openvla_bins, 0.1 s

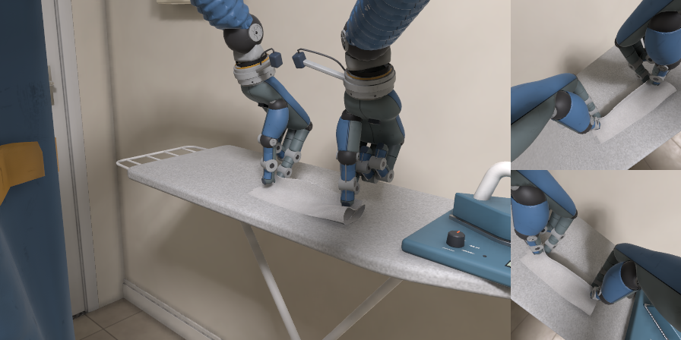R 186 48 982, -20 98 8, 55 4 84, 0, tips 24 63 199, 30 86 201, 11 72 101, -19 69 90. L 44 10 1112, -20 98 8, -75 -10 -65, 0, tips 20 -64 199, 31 -86 201, 11 -72 101, -18 -69 90. Camera 1246, 1 -96 -29

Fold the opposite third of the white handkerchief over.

128 128 128 128 128 128 0 128 128 128 128 128 128 128 128 128 128 128 128 128 128 128 128 128 128 1 128 128 128 128 128 128 128 128 128 128 128 128
